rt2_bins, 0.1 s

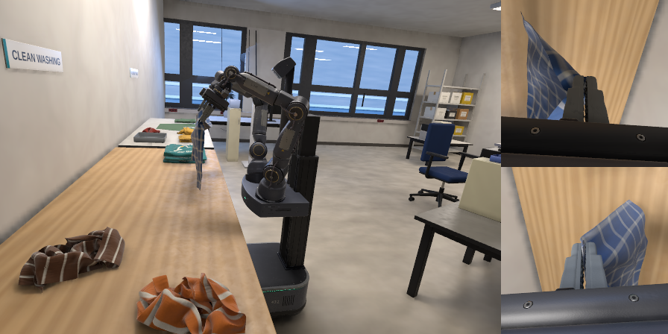R 425 -211 1166, 53 -5 -85, -85 -2 -53, 3. L 425 226 1170, 53 -5 -85, 85 2 53, 2. Base. Camera 478 1474 1318, -21 -94 -28, -98 20 7

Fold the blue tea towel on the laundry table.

0 129 125 127 131 130 129 253 128 133 127 130 131 129 255 128 128 128
